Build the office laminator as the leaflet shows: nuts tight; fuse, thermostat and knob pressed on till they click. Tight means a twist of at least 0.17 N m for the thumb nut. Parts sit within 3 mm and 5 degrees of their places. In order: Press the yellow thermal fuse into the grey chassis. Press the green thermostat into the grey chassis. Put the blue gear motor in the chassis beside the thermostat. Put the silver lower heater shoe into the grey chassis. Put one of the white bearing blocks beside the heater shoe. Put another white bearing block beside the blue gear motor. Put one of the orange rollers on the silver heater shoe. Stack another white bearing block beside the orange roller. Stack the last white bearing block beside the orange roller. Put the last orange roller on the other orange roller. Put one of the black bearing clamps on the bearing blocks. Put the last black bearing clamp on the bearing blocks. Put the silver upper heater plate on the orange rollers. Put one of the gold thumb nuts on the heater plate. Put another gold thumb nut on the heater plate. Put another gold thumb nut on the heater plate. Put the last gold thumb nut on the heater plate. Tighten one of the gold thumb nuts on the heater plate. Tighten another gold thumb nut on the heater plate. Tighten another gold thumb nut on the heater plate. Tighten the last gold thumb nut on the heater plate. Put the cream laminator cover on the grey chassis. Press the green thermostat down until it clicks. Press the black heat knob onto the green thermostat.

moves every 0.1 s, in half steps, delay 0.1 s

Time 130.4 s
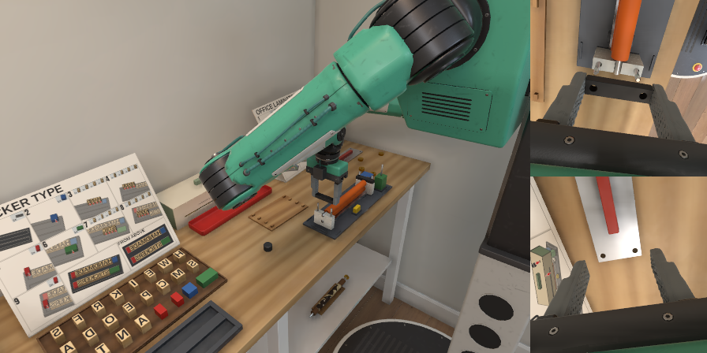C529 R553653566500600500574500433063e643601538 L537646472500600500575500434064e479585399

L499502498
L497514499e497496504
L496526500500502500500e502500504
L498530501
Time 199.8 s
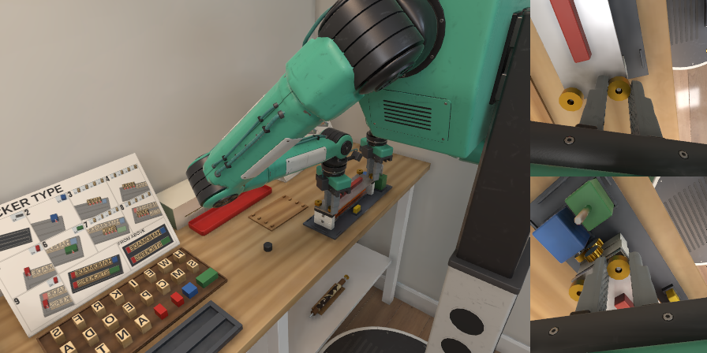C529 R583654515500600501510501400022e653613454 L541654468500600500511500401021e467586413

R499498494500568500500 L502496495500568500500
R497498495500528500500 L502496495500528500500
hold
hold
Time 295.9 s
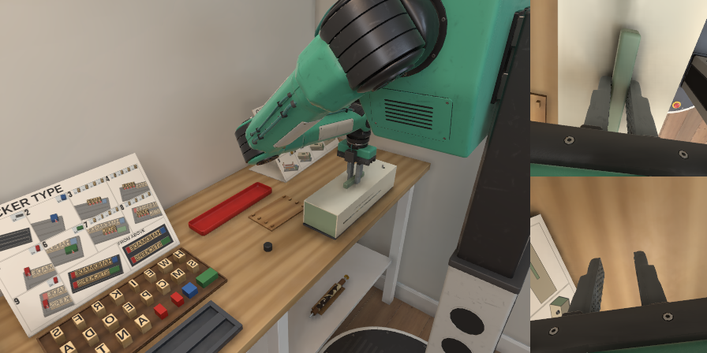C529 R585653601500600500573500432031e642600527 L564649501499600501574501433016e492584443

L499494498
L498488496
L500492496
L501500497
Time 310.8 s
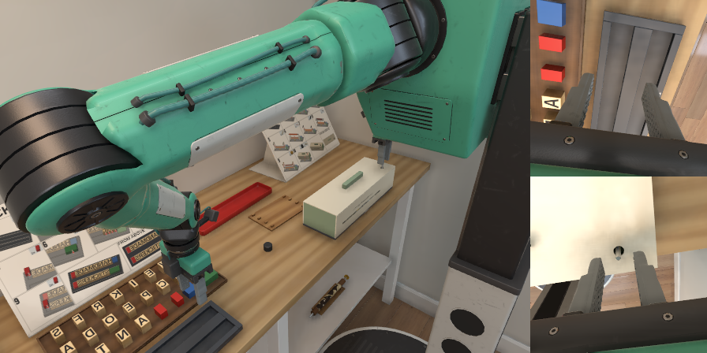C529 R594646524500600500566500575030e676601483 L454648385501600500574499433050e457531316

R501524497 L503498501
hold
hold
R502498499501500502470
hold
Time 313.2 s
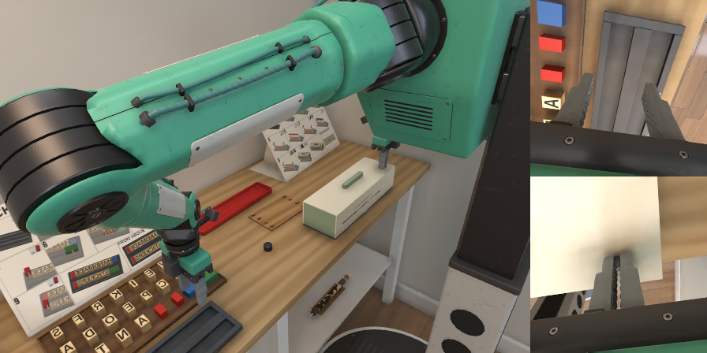C529 R594650524500600500566500575015e676601482 L454648385501600499574499433050e457532316

hold
hold
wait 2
R503474501
R500452500500502500522
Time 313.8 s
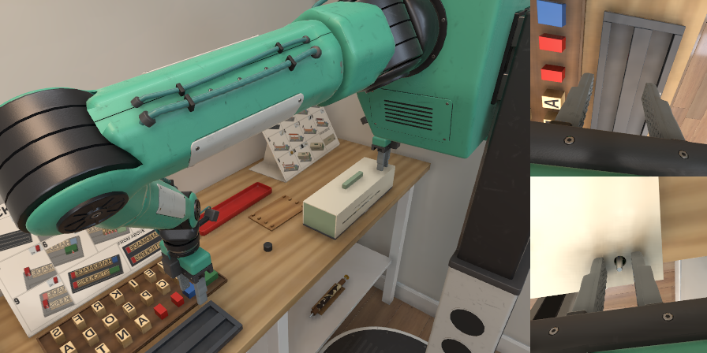C529 R594648524500600500566500575026e676601482 L454648385501600500574499433050e457532316

R484454490500510500500
R464468475500520500500
R445482460500530500500
R431490449500536500500
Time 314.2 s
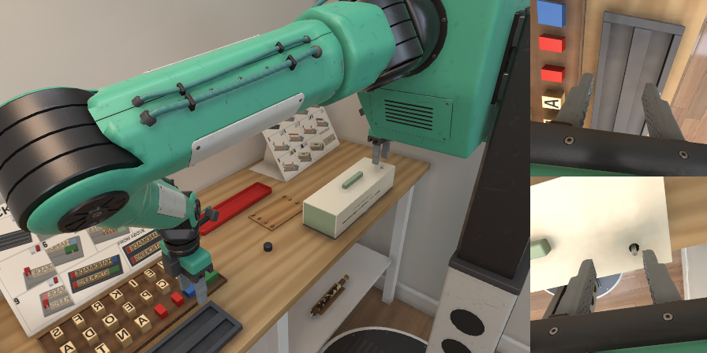C529 R587641520500600501576500565048e668607481 L454648385501600499574499433050e457531316

R419496441500538500500
R411496438498538501500
R409496435498538501500
R407496431500538500500
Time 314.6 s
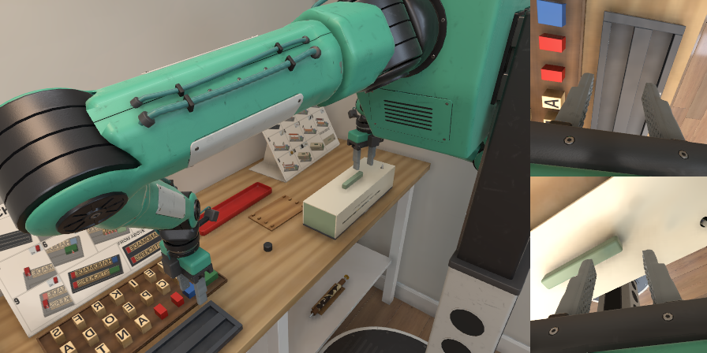C529 R568640506500600500591500541048e648616470 L454648385501600499574499433050e457531316

R410500428500538500500
R418502431501534502500
R452500454501522502500
R486498485
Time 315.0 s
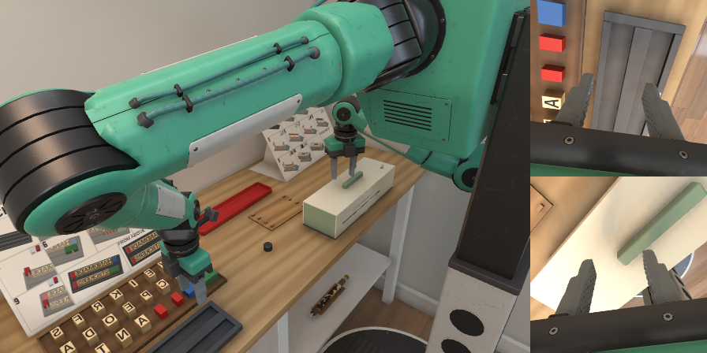C529 R551640493500600501598499519048e631619458 L454648385501600500574499433050e457531316

hold
hold
R503500501
hold
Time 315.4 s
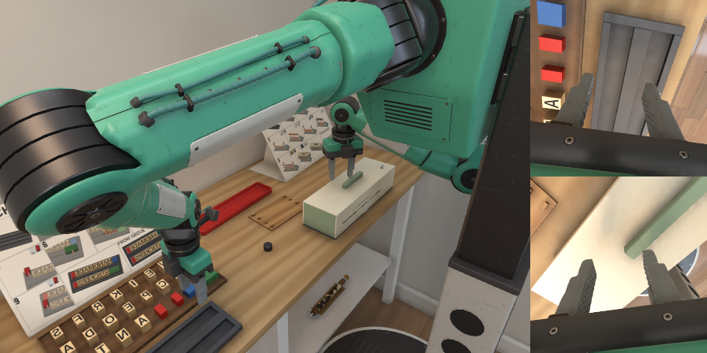C529 R551640493500600500598500518048e631619458 L454648385501600499574499433050e457531316

hold
R503500501
hold
R503500501
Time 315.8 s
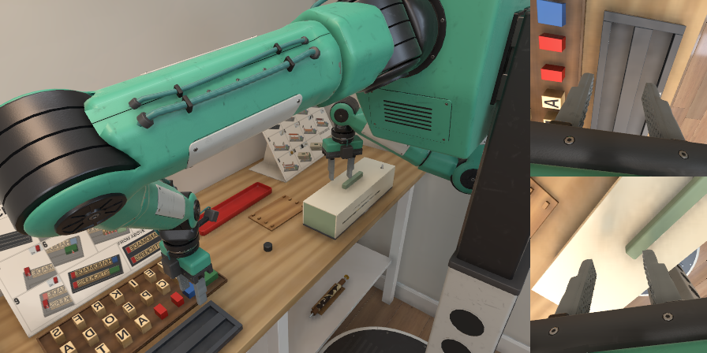C529 R551640493500600500598500518048e631619458 L454648385501600500574499433050e457531316

hold
hold
Re504502518
Re517504554
Re527502585
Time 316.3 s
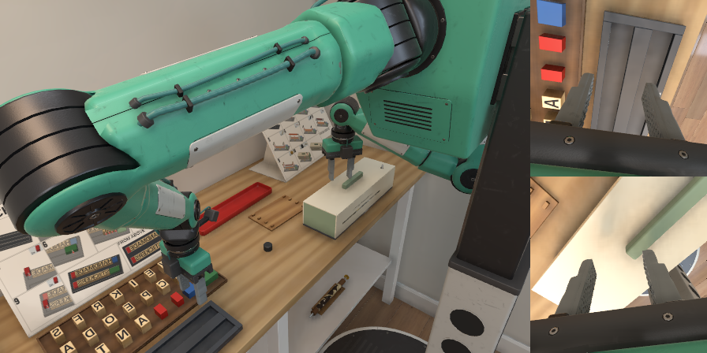C529 R551640493500600501598500518048e633619463 L454648385501600500574499433050e457532316

Re526498596
R503500501498500501500e522492596
Re518488598
R502498499e513482598
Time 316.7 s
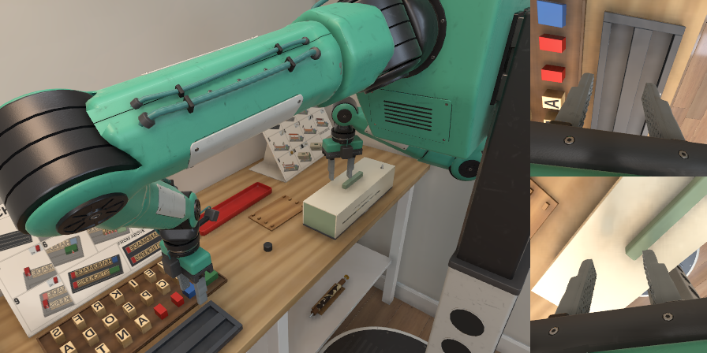C529 R551640493500600501598500518048e638618484 L454648386501600500574499433050e457532316

Re510478595
Re505474595
Re501472595
Re497468592
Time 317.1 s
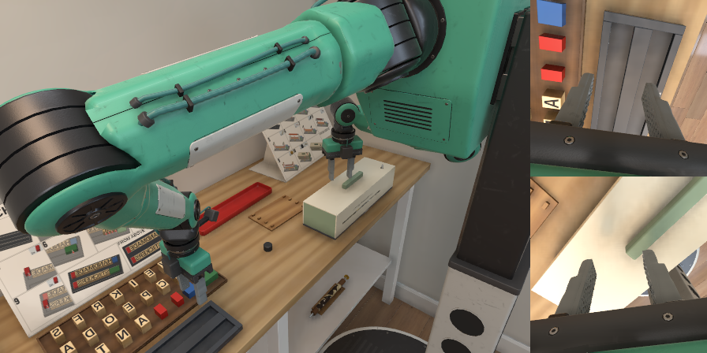C529 R551640493500600501598500518048e639613504 L454648385501600499574499433050e457532316

Re494462589
Re490460585
Re484458583
Re481454580
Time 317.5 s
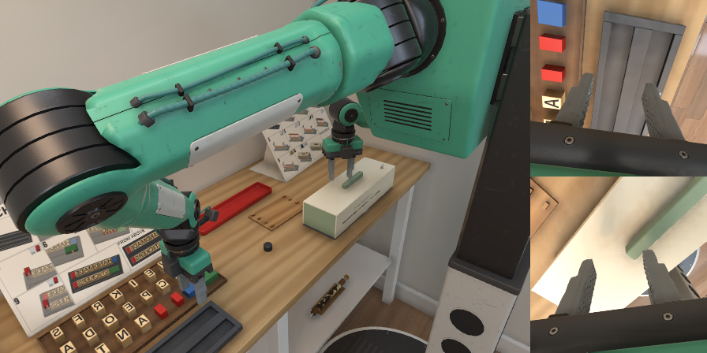C529 R551640493500600501598500518048e637604522 L454648385501600500574499433050e457532315

Re479450577
Re475450572
R485500487498508501500e454464553
R452502461498522501500e425506505
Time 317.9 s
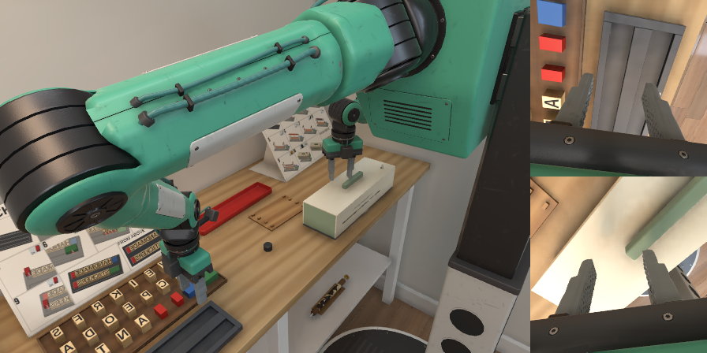C529 R551640493500600501598500518048e631595537 L454648385501600499574499433050e457532315

R423506441498532501500e407542458
R413508438500538500500e405552437
R413510439500538500500e409546430
R418510444500538500500e420544421
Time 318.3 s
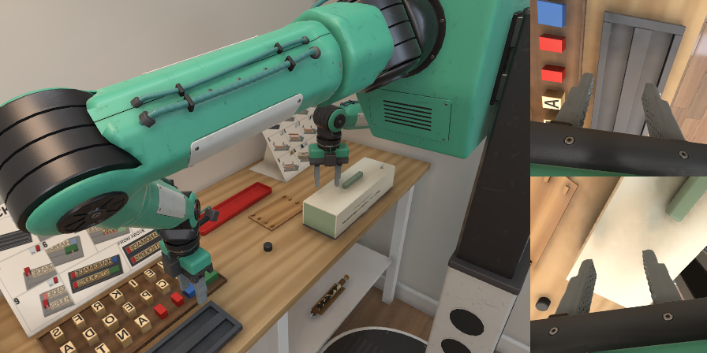C529 R534642481500600500600500493048e611604525 L454648385501600500574499433050e457531315

R419512446501538502500e426538415
R421518440501538502500
R420524439501538502500
R422532440501538502500
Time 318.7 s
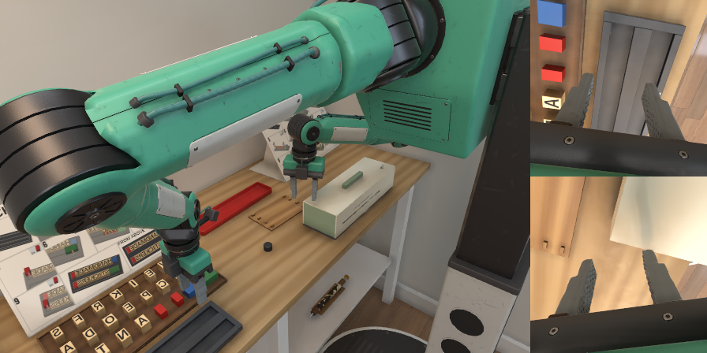C529 R514647467501600500593499462048e596611507 L454648385501600499574499433050e457531316

R423536441499538503500e437508424
R423540441499538503500e436502426
R428536446501534502500e440496429
R441526455501526502500e447492441
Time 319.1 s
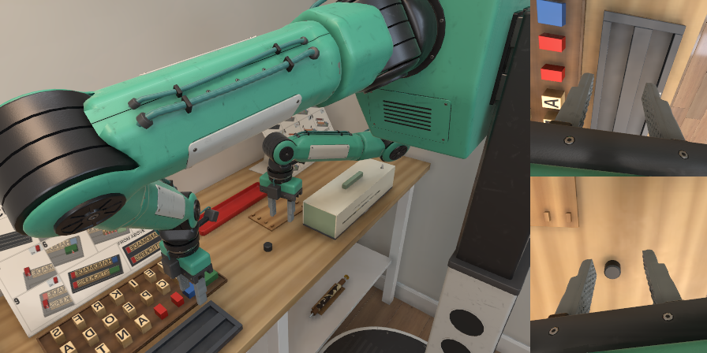C529 R498655454501600500579499439048e583612491 L454648385501600500574499433050e457532316

R459516471499516503500
R483506488499508503500
R497500499
hold
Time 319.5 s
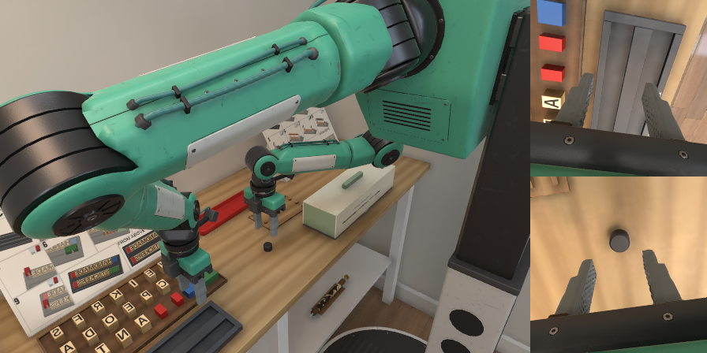C529 R492657450500600500574499433048e578611485 L454648385501600500574499433050e457531316

hold
hold
R504528500
R508554498502498499500
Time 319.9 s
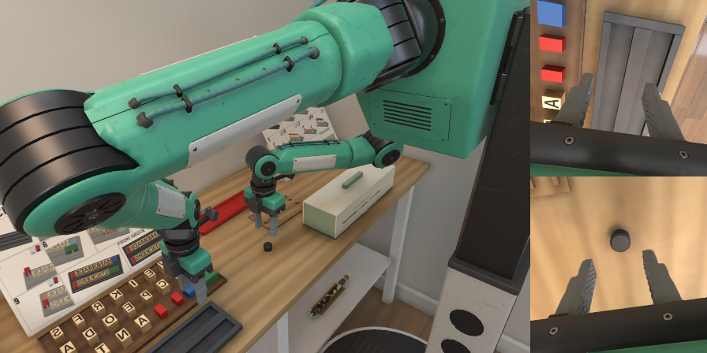C529 R492659450500600500574500433048e579611485 L454648385501600500574499433050e457531316

R509562500
R505552502501500502500
R504530500
R503508501
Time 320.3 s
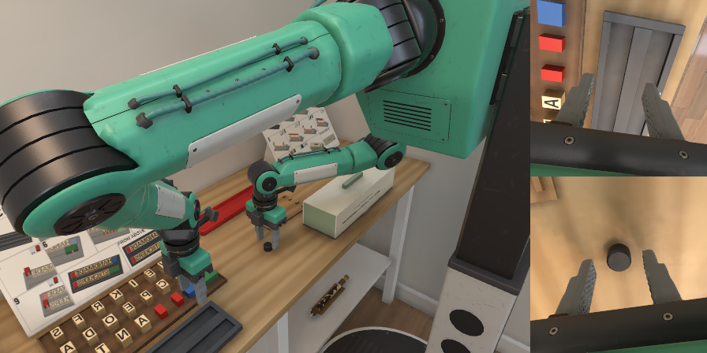C529 R493670450500600500574500433048e580612483 L454648385501600500574499433050e457531316

hold
R503498501500500500467
Re494498505
hold
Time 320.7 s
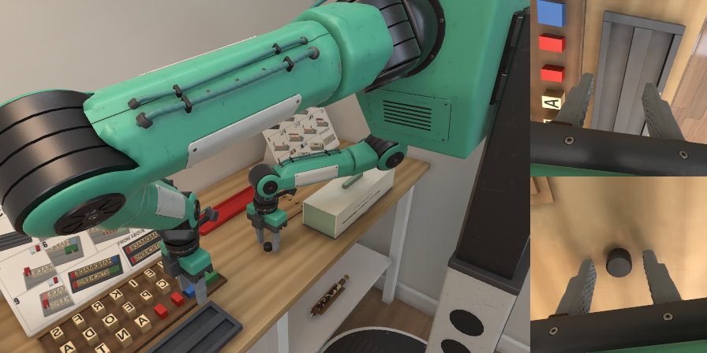C529 R493670450500600500574500433032e580612484 L454648385501600500574499433050e457532316

hold
hold
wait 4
R503496501
hold
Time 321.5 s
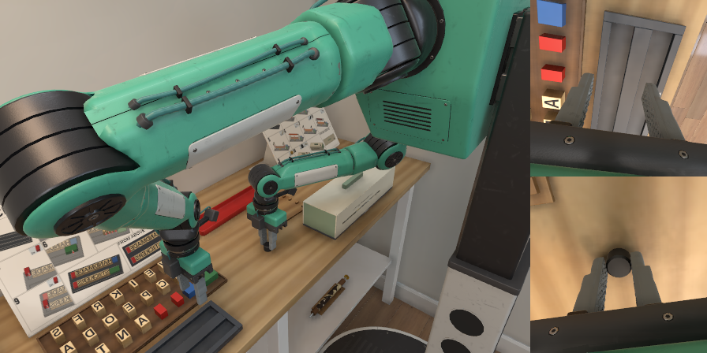C529 R493670451500600500574500433025e580612484 L454648385501600500574499433050e457532315

hold
hold
R501472497500500500509
R504444498
R512430507
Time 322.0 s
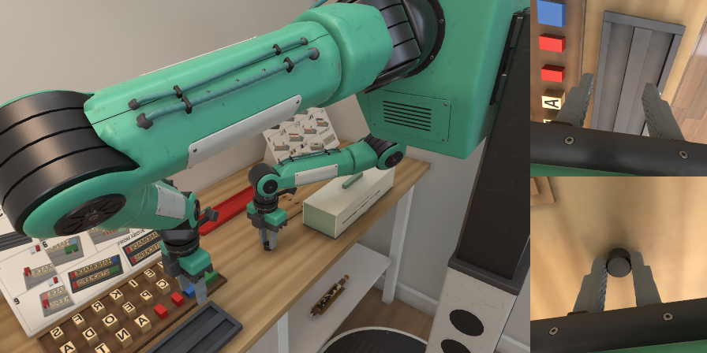C529 R493666450500600500574500433025e580612485 L454648385501600500574499433050e457532315

R528434522500500500509e513500527
R552440539e536504543
R573446556500500500509e555508551
R585448561e564510551
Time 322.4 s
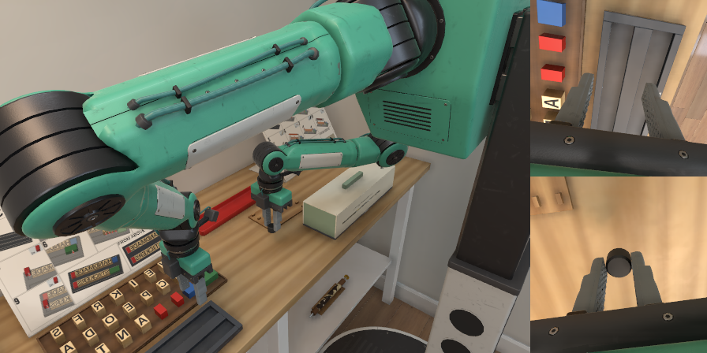C529 R501653456499600500574501433026e588613493 L454648385501600500574499433050e457531316

R585450561e564506549
R583454558e564502547
R585462557e568498545
R586468563e574494549
